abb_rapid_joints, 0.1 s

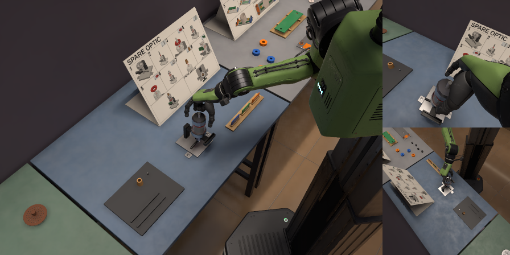R joints -25 27 124 -64 65, 370 -279 165, 17 20 -96, 77 -64 0, 50, tips 12 1 124, 21 92 126, 6 40 64, -10 38 59. Torso joints 941. Base. Camera 484 512 1157, -7 -60 -79, -99 11 0
MoveAbsJ [-25.1,26.9,124.1,-63.7,64.6], vmax, fine, tool0;
g_MoveTo 49.5;
Set_thumb [12.0,1.4,124.5];
Set_index [21.0,91.5,125.6];
Set_middle [5.5,40.3,63.7];
Set_ring [-9.8,37.9,58.6];
Set_torso [941.1];
Set_base [0.0,0.0,0.0];

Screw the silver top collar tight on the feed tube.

MoveAbsJ [-22.5,25.3,124.4,-69.1,54.4], vmax, fine, tool0;
g_MoveTo 49.4;
Set_thumb [12.2,1.1,124.5];
Set_middle [5.3,41.1,63.4];
Set_ring [-9.8,38.6,58.2];
Set_base [0.2,0.0,0.0];
